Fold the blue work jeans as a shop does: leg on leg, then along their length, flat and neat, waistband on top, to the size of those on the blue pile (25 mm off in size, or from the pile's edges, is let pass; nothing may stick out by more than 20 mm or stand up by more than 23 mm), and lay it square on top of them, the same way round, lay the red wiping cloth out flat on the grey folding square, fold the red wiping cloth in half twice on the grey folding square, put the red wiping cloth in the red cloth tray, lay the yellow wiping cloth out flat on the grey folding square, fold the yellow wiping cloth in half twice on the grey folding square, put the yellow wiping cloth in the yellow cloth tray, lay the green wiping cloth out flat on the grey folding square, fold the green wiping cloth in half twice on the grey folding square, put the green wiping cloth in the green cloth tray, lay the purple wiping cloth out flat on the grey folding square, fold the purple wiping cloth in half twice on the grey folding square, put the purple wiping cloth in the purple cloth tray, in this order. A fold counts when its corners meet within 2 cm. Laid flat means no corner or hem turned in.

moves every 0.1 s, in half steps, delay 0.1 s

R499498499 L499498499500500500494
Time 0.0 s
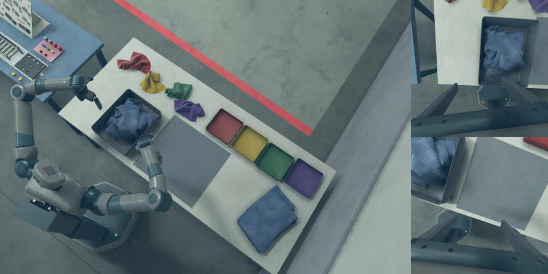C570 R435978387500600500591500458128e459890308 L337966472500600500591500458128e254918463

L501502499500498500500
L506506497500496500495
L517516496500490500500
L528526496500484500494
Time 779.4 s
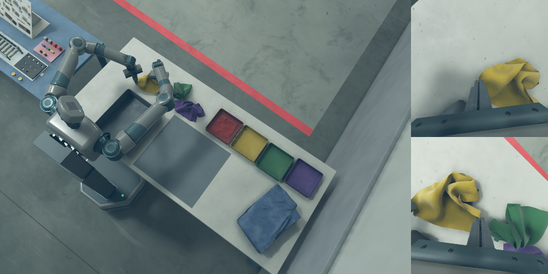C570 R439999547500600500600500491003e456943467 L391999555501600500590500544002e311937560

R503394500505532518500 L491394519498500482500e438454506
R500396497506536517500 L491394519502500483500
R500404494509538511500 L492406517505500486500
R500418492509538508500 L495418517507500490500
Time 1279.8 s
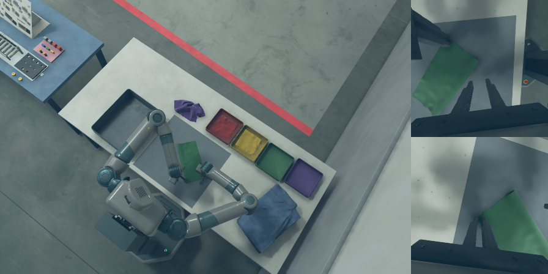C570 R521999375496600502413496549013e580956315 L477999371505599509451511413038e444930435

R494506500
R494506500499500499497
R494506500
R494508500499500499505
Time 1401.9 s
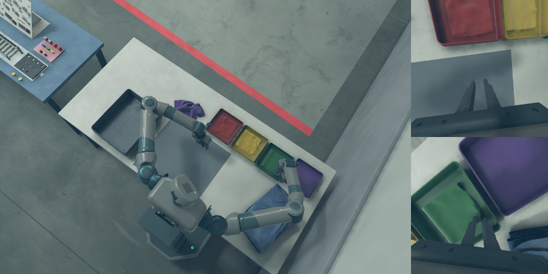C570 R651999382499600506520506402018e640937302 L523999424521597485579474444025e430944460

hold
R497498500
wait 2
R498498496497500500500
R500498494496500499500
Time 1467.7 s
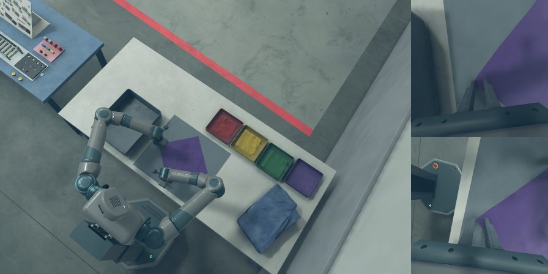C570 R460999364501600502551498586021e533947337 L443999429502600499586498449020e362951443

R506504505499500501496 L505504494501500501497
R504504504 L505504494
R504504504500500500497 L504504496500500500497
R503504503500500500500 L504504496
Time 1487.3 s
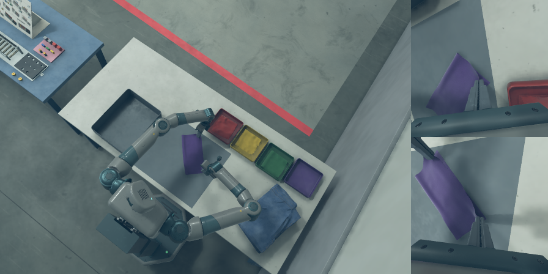C570 R519999384474595517572531438001e584957306 L511999449478595478558531575002e449955430

hold
hold
hold
R499498499500500497514 L497498500501500499514
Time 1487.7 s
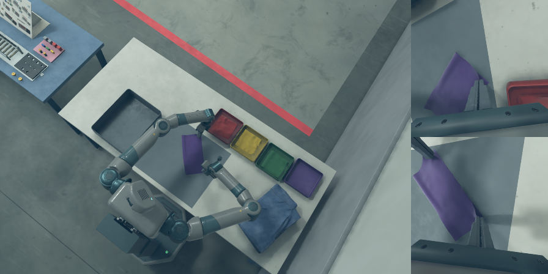C570 R520999384474595516572530438001e584957306 L511999449478595478558531576002e450955429

R500498497500500494508 L496500502504500496508
R500500497498498490500e497488519 L497500503505502494500
R501500496497498489506 L496500504507502490500
R501502496497498486500 L499502507506502487504
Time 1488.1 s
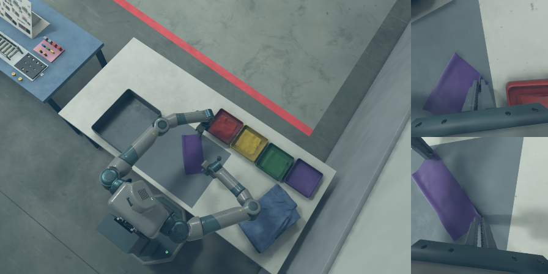C570 R520999384477596516573528438011e584957307 L511999449480596480559528576010e448955431

R504502493494498483500 L499502507509502484506
R505502491491498481500 L502502507512502484500
R507502493486498479500 L505502507516502482500
R508502491483500477500 L505500510520500481500e460476526
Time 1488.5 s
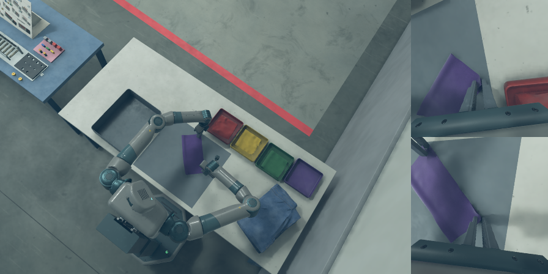C570 R521999383485598512576519438014e583955311 L512999450487598485562519576016e442953435

R511502491482500475503 L506500511523500481500
R508500491485500478500 L505500510520500483500
R507500493486500482500 L503500506516500485505
hold
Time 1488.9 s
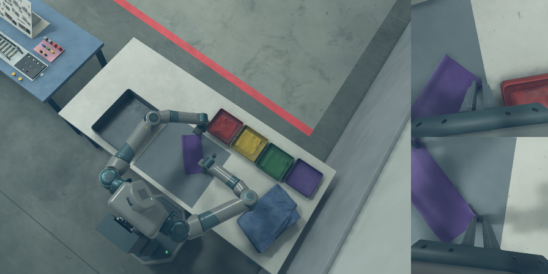C570 R523999382497600503577505437017e580952319 L513999452497600497563505578018e436949439

L501498501505500494497
hold
hold
R499498499
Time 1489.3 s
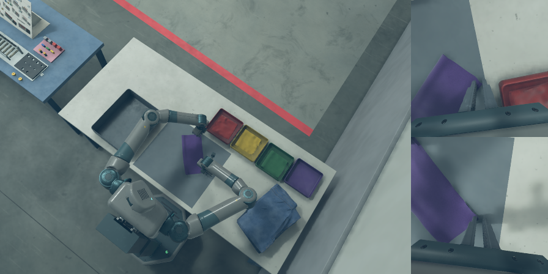C570 R523999381500600500577500437017e579951322 L513999453500600500563500578018e433947441

L497498497
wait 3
R500498497499500499500 L500498503501500499500
R501498496496500496500 L503498506503500497500
R503498494495500493500 L506498508507500495500
R503494494494500492503 L508496510507500495503
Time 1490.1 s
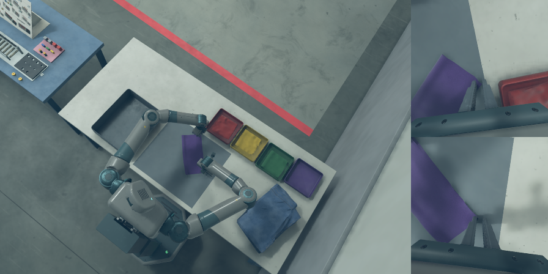C570 R524999381501600499577499437017e578951323 L514999453501600501563499578018e433947441

R504484496497500494500 L506484508
R504470496500500500505 L503470506500500500503
R503458497504500504500 L500456503496500502500
R501450496505498507500 L499448501494500503500
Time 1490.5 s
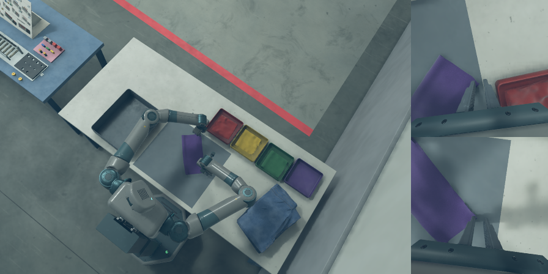C570 R524999381503600498577496437024e578949324 L515999455502600503563496578024e433946441

R500456497503496506500 L497452500494504503500
R499468499503490503500 L496460499497510503500
R500478500501484501500 L493470496497516503500e504486498
R499484499500478500503e503486500 L491476495499522501503
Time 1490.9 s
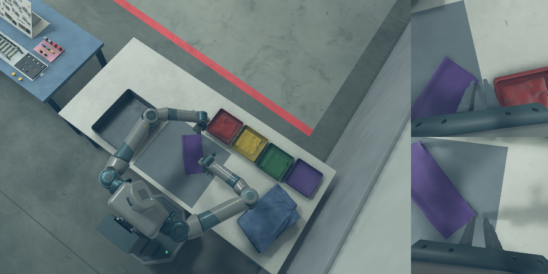C570 R525999380501600500579500439024e580946321 L515999455500600500565499576024e433943441

R500486500500474500500 L487480491500528500500e497488503
R500486500500470500500 L484480488500532500500
R497486500500466500500 L480480487500536500500
R499490499500464500500 L478480485500538500500
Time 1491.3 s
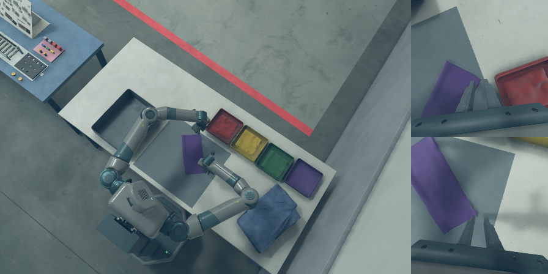C570 R525999381500600500587500451027e580944320 L513999453500600500576500565027e432941442

R499492499500460500500 L475482483500542500500
R500492500500458500505 L474482479500544500503
R500492500500454500500 L471482479500546500500
R499490501500454500500 L469484477500548500500
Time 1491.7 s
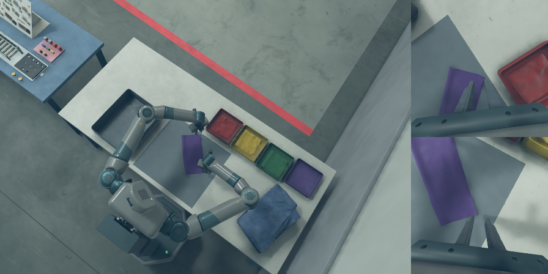C570 R525999381500600500596500471032e580943320 L510999451500600500588500547030e428939443

R499492501500452500500 L469486477500548500500e478490510
R499492501500450500500 L469488477499550501500
R497494500500450500500 L468488476499552501500
R497496500500450500500 L466490477499552501505
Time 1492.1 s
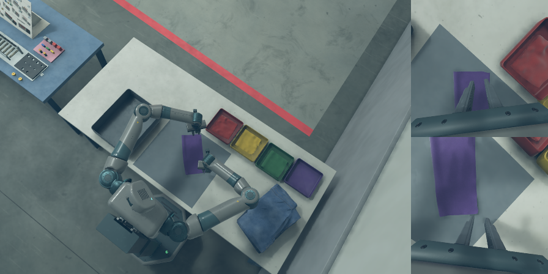C570 R525999381500600500600500496032e580941320 L505999448500600500598500522030e423936445

R497496500500450500500 L468490476500552500500
R499494501500448500504 L468490476500550500500
R500494500501448499500 L468490476500550500500
R500494500501450499500 L468490476500550500500e478496507
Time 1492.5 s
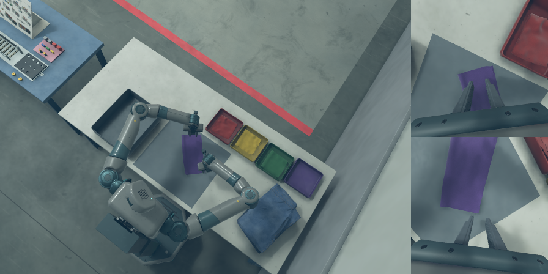C570 R525999381499600500597500524036e580941321 L500999444500600500600500494035e418936447

R499496499500452500500 L469492477500548500500
R499496499500454500500 L472492477500546500500
R499498499500456500500 L473494476499544501500
R497498500500456500503e496492507 L475492477499542501500
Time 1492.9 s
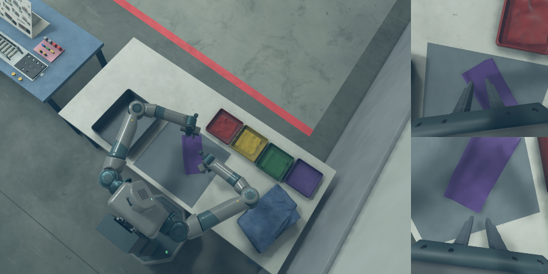C570 R525999381500600500588500548036e580940321 L496999441500600500595500469035e414934448

R497498500500456500500 L475492477499540501500
R497498500500456500500 L475490477500540500500
R497498500501454499497 L476490476500542500500e487492502
R497498500501454499500 L475490474500542500500
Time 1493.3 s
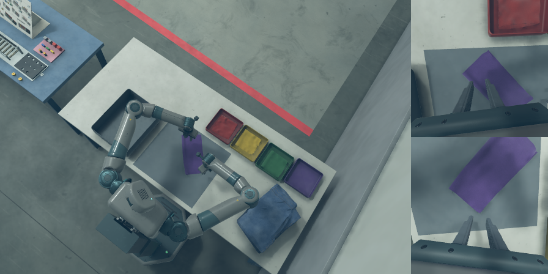C570 R525999382499600500574500568037e580939321 L492999437500600500586500448035e411934449

R497498500500452500500 L473490473500544500500
R499498499500450500500 L473490470500544500505
R497498500500450500500 L472492469500546500500
R496498499500448500500 L472494469500546500500
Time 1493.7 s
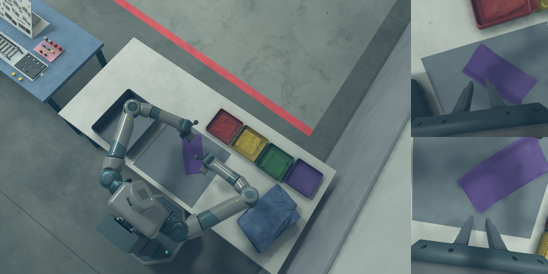C570 R525999382500600500554500584036e579939321 L488999433500600500571500430040e408932449

R496498499500450500500 L470494470499546501497
R497498497500450500505e496494507 L472494472499544501500
R499498499500450500500 L475494471500542500500
R499498499500452500496 L475494471500542500500
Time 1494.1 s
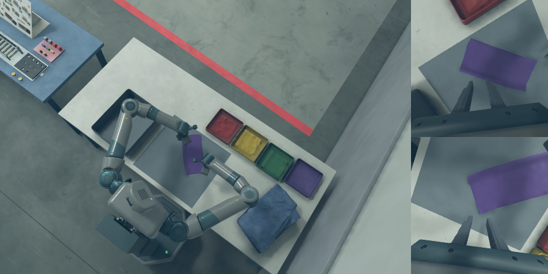C570 R525999382499600500529500596041e579939322 L484999429500600500552500414037e405932450

R496500499500454500500 L475496471500540500500
R496500499501456499500 L476494476500538500500
R497498500501458499500 L478494477500536500505
R497498500500460500500 L478494477500534500500
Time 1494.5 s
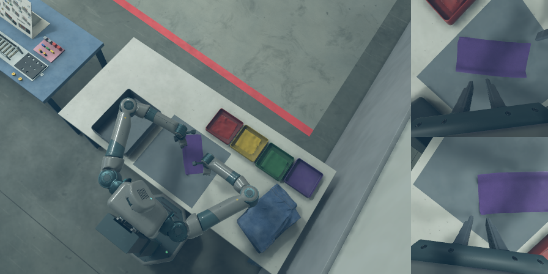C570 R524999382500600500504500600037e579938322 L480999425500600500532500405037e402931450

R499498499500464500500 L479494478500530500497
R499498499500468500506 L482494481500528500500
R499498499500474500500 L485496484500522500500
R499498499500478500497 L487496485499518501500
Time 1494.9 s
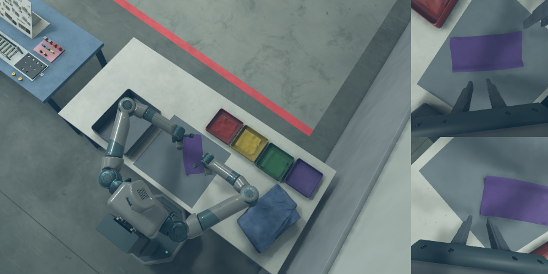C570 R524999382500600500484500599043e579938323 L477999422500600500516500401039e400931451

R497498500500484500500 L490496488499514501500
L493496493500510500500
R497498497500494500500
L497498497
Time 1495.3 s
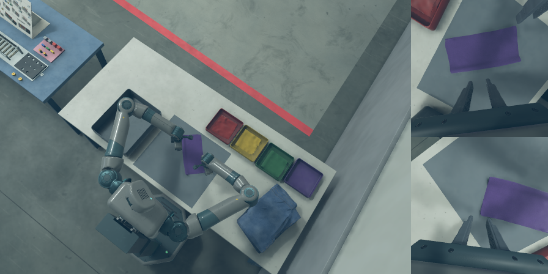C570 R524999382500600500476500597040e579938323 L476999421500600500509500400039e400931451

hold
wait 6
L501498499
hold
hold
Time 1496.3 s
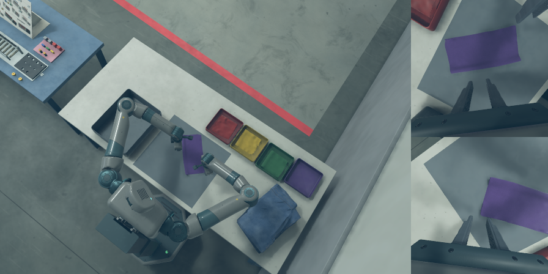C570 R524999382500600500475500597040e579938323 L476999421500600500508500400039e399931451

hold
R499500499501496501500 L498500496500502500505
R497502500501490501500 L497500494500504500500
R497506500501480501500 L495502490500510500497
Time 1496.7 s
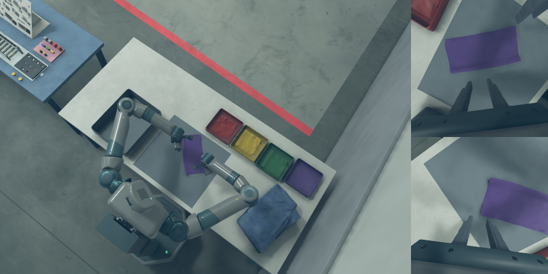C570 R524999382499600500474500597040e579938323 L476999421500600500508500400044e400931451

R496510502503470500504 L492502488500514500500
R493516502503460500500 L491502486500518500500
R490518502503454500497 L489504485500522500500
R490520502503450503500 L488504481500526500500
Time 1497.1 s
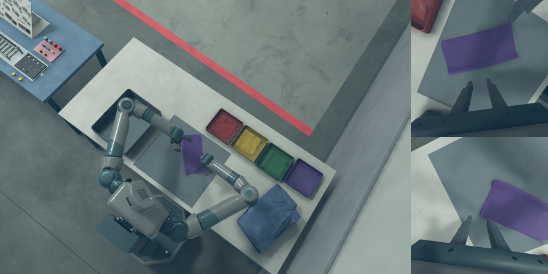C570 R523999383499600501459499591043e579939323 L475999419500600500500500400041e400931451

R490522502503448503500 L488504478500528500500
R492524503503450503500 L488504475500530500504
R494524503504452501500 L488504475500532500500
R494524503504460501500 L488504475500534500497
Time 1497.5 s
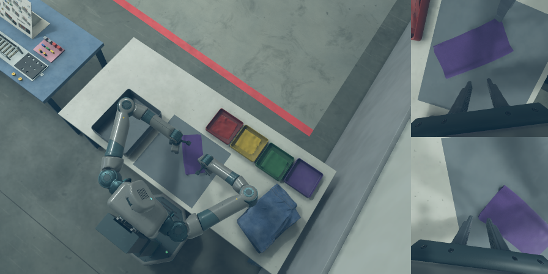C570 R522999383497600502436497577041e579941323 L473999416500600500485500401045e399932451

R496524502501466501500e497510506 L486504477500534500500
R496522499501478501500 L486504474500534500500e507500498
R497520497 L486506474500536500500
R497518497 L486504471500540500500
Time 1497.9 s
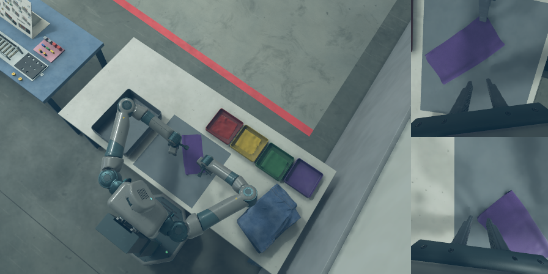C570 R521999384496600502424496564041e578943324 L471999412500600500467500406042e399932451

R497520497500498500500 L486504471500544500500
R499520499 L486504471500544500500
R499518499 L489504474500540500500
R500516500 L492504479500532500500
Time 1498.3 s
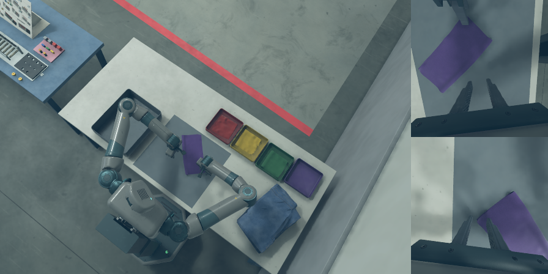C570 R521999384496600502423496563041e578945324 L469999408500600500447500415042e400932451

R500514500 L495502485500520500500
R500510500
R499508499 L498500496500504500500
hold
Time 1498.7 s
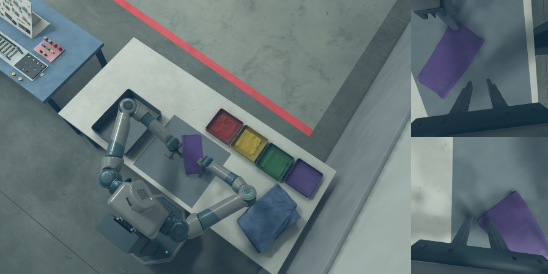C570 R521999384496600502423496563041e578946325 L469999406500600500437500422042e401932451

L499498499
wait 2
R499504499
R497504500500500500497
R497506500501500501507
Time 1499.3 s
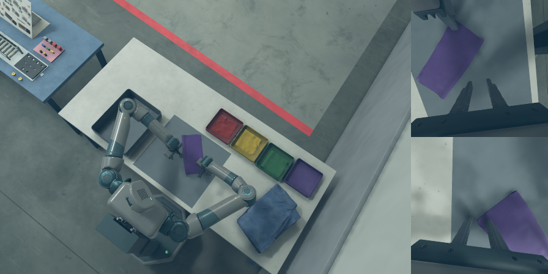C570 R521999384497600502423496563041e578946325 L469999406500600500437500422042e401933451

R494506500501500501496
R493506502
R490506505501500501496
R490506505
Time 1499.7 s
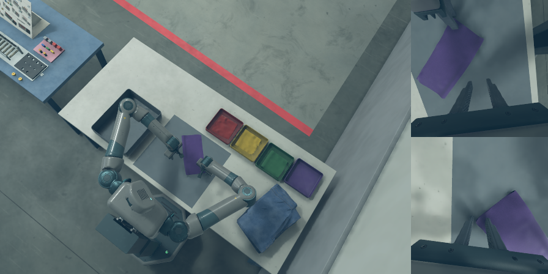C570 R521999384497600502423496563035e578947325 L469999406500600500437500422042e401933451

R490506505501500501496
R490506505
R492506503501498501497
hold
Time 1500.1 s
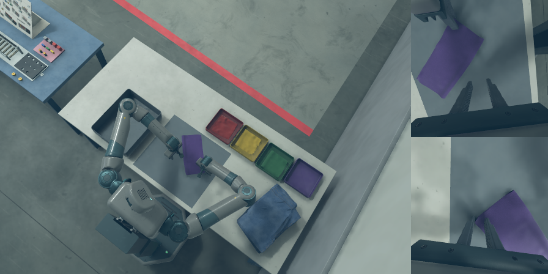C570 R520999385496600503423496563028e577947325 L469999406500600500437500422042e401933451

R493506502501500501500
hold
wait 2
R493506502501500501497
R492506500501500501495
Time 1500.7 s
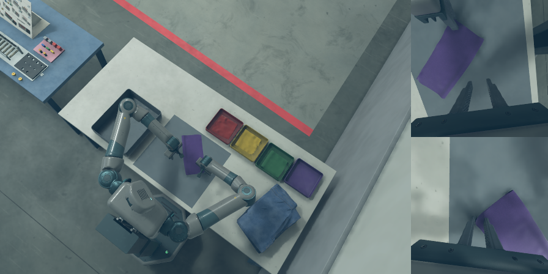C570 R520999385496600503423495563026e577947326 L469999406500600500437500422042e401933451

R494506500
R494506500501500501497
R493506502
R494506500501500501497
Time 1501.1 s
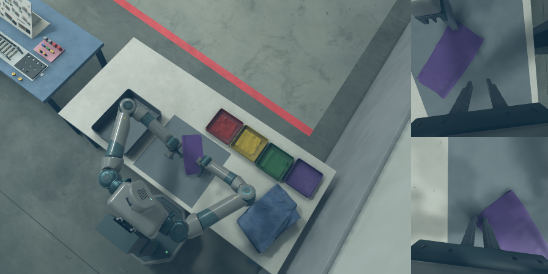C570 R519999386496600504423494563018e577947326 L469999406500600500437500422042e401933451

R493506502
hold
R494506500499500501497
hold
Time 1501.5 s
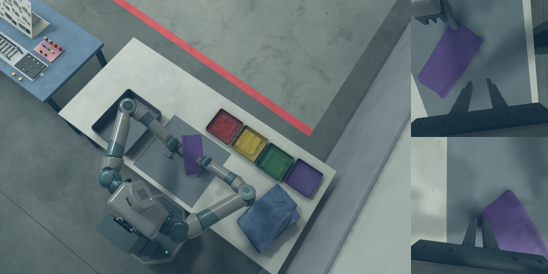C570 R519999386495600504423493563015e577947326 L469999406500600500437500422042e401933451

hold
R499506499500500500500
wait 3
R499506499500500500497
R496506499501500501500
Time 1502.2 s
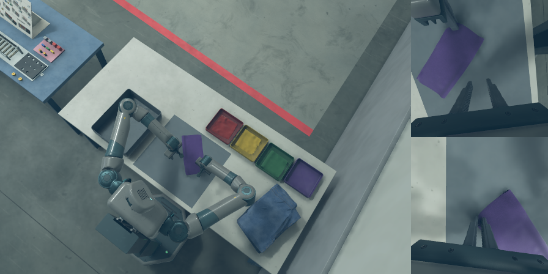C570 R518999386494600504423493563012e577948326 L469999406500600500437500422042e401933451

R494506500
hold
R494506500500500500497
hold
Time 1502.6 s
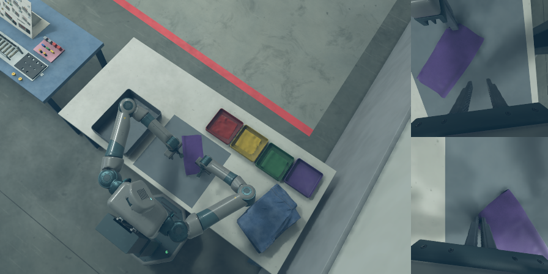C570 R518999387494600505423492563008e577948326 L469999406500600500437500422042e401933451

R496506499500500500504
R496506502
R496506502500500500495
R496504502
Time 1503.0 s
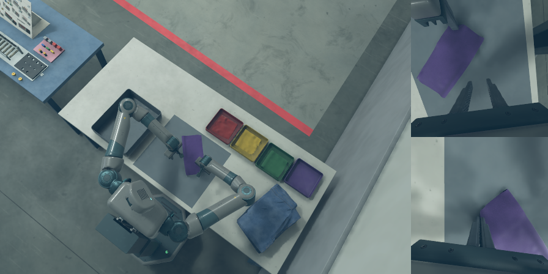C570 R518999387494600505423492563003e577948326 L469999406500600500437500422042e401933451

R496504502
hold
hold
hold
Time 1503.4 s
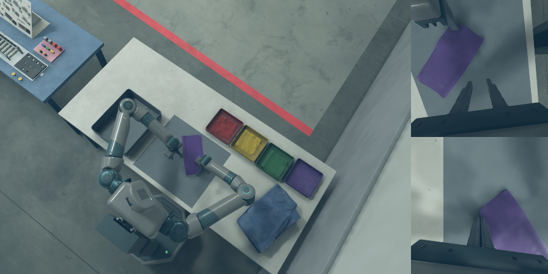C570 R517999387494600505423492563002e576948327 L469999406500600500437500422042e401933451

hold
R500502497499498504500
R501498496495498509500
R503494494491498513500
R503490494487498520500
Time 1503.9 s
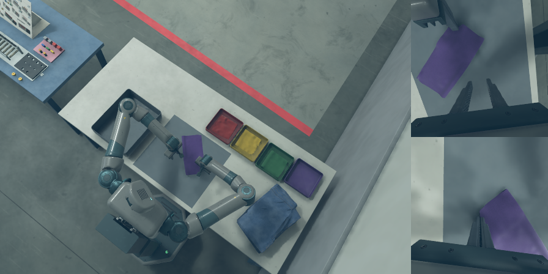C570 R517999387491600503423491563002e577948326 L469999406500600500437500422042e401933451

R503488494484496523500
R503490494481496526500
R503492494482494529500
R503494494479494532500
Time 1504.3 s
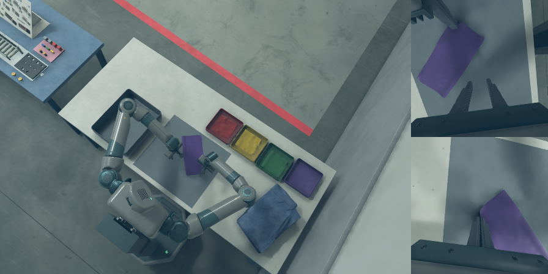C570 R518999387479598494423487562002e578949324 L469999406500600500437500422042e401932451

R503494494476492535500
R501494496476492538500e488536513
R500492497476492538500
R499490499479494535500
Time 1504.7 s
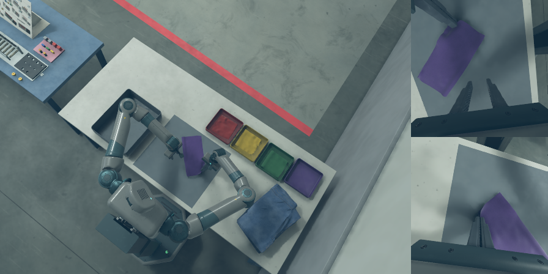C570 R519999386462591481423480561002e577954324 L469999406500600500437500422042e401932451

R499492499483494528500
R499494499488496519500
R500496497492496512500
hold
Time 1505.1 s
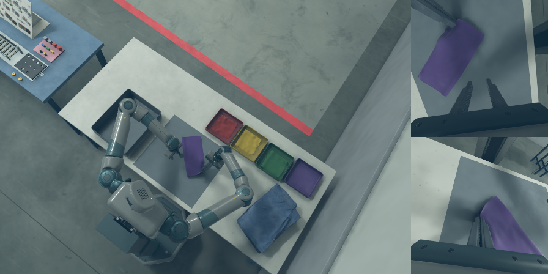C570 R519999386450582472425475561002e575959326 L469999406500600500437500422042e401932451

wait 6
R500500497
hold
hold
L508502483
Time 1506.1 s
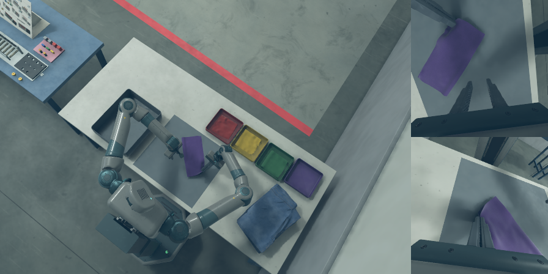C570 R519999386449581471425474561002e574960327 L469999406500600500437500422042e401932451

L518504462501498499500
L535512432503496497500
L551518408504494498500e608516477
L563526392506494497500
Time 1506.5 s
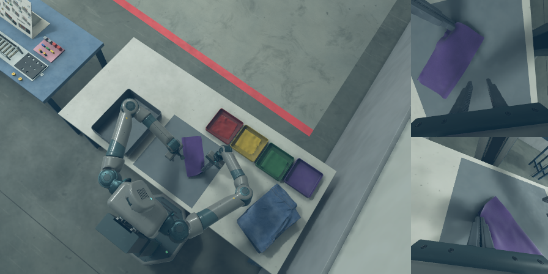C570 R519999386449581471425474561002e574960327 L471999402500600500438501422042e406933450

L569530389
L566534401503496497500
L561536418
L557538435
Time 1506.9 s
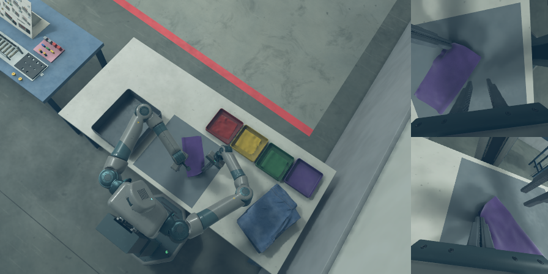C570 R519999386449581471425474561002e575960327 L481999386501600503440503420042e426937444

L553538448
L543540458
L535540467
L522540479
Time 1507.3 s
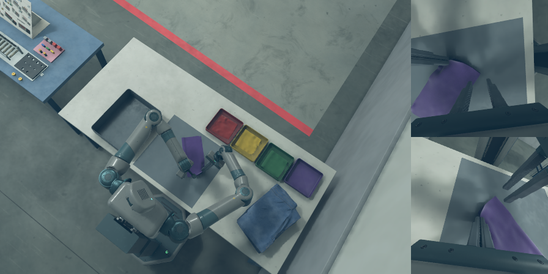C570 R519999386449581471425474561002e575960327 L490999377501600503441503420042e439943438

L512538490
L504536496
L501530499
L499524499
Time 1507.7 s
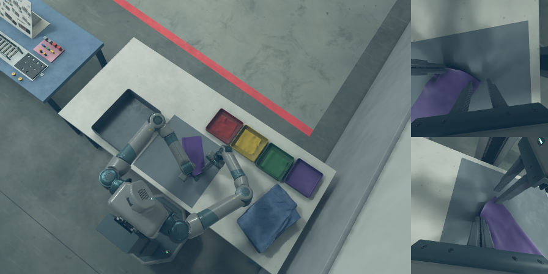C570 R519999386449581471425474561002e575960327 L493999374502600503441503420042e442949436

L499518499
hold
L499506499501500499497
hold
